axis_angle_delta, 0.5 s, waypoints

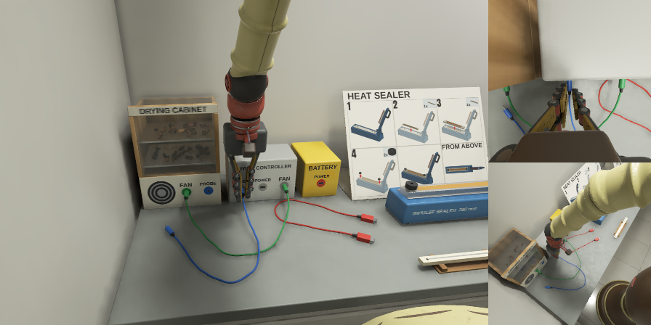R 651 110 61, 13 1 -99, 0 -100 -1, 10. Base. Camera -5 203 461, 89 -13 -44, -14 -99 0

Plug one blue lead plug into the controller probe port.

position: 0.7 0.0 0.0; rotation: -0.01 -0.96 -0.28 0.7; gripper: 0.0
base: 0.0 0.0 0.0
